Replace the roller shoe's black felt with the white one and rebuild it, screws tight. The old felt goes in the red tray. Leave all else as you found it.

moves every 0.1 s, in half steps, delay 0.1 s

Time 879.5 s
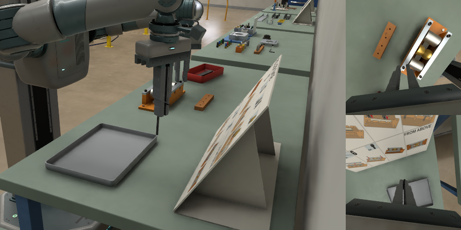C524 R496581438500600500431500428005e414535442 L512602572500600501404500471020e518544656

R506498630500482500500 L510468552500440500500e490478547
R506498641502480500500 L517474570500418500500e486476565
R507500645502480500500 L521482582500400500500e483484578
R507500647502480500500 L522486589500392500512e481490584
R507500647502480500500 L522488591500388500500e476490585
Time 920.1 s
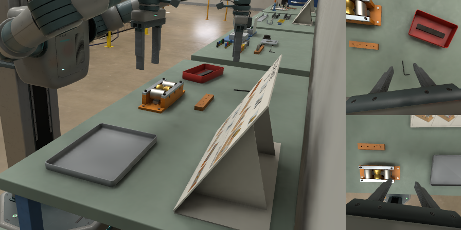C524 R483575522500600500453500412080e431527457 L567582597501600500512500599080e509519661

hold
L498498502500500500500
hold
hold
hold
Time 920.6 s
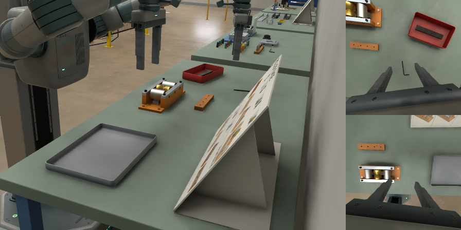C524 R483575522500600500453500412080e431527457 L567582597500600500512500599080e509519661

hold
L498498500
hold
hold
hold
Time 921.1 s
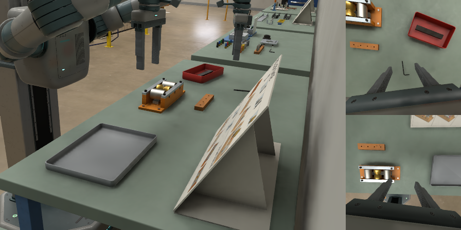C524 R483575522500600500453500412080e431527457 L567582597500600500512500599080e509519660

hold
hold
hold
hold
hold
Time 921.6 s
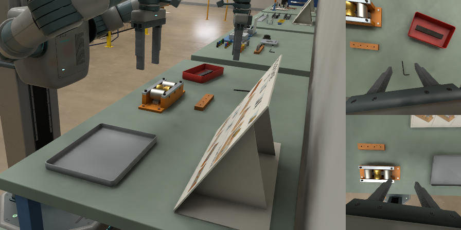C524 R483575522500600500453500412080e431527457 L567582597500600500512500599080e509519660

done
